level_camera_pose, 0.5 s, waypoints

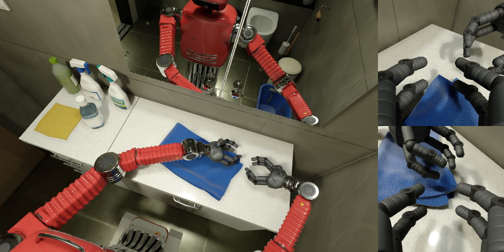R 328 845 269, -69 47 55, 62 0 78, 42, tips 18 -29 146, 18 29 147, -18 29 146, -18 -29 147. L 261 848 337, 93 35 9, 14 -13 -98, 37, tips 18 27 147, 18 -27 147, -18 -27 147, -18 27 147. Camera 922, 4 87 49, 100 -5 0
R582711317431547555562500578042t500500500i500500500m500500500r500500500 L565712334593535509514487402037t500500500i500500500m500500500r500500500

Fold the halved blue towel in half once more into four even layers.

R582711317431547555562501578043 L548697335587546517519500402038
